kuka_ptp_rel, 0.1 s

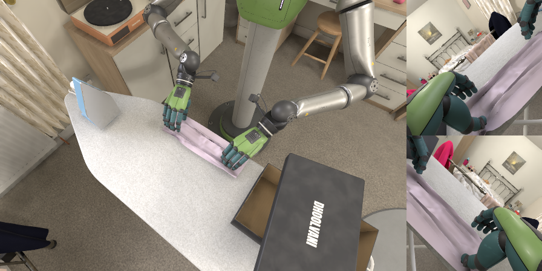R joints 45 34 -66 106 5 -60 62, 600 -76 910, 37 7 -93, 91 19 37, 57, tips 15 10 124, 21 82 126, 4 83 125, -13 83 122, -28 86 109. L joints 31 38 -41 100 30 -43 21, 626 150 909, 35 -16 -92, -84 38 -39, 49, tips 15 -15 125, 21 -79 125, 4 -79 125, -13 -79 122, -28 -82 109. Camera 900 217 1588, -39 -25 -89, -51 86 -2

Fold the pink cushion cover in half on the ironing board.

R: PTP_REL {A1 -0.04, A2 0.00, A3 0.00, A4 -0.04, A5 -0.05, A6 0.06, A7 0.01}
R: GRIP(57.8)
L: PTP_REL {A1 -0.03, A2 -0.03, A3 -0.01, A4 -0.05, A5 -0.04, A6 0.05, A7 -0.01}
L: GRIP(49.5)
